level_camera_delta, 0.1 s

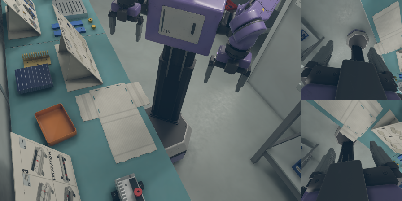R -46 542 808, 0 100 0, -95 0 31, 94. L 288 539 570, 0 100 0, -95 0 31, 94. Base. Camera 1820, 7 75 66, 100 -10 0

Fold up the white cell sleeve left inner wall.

R498500500500500500500 L498500500500500500500 B500500445
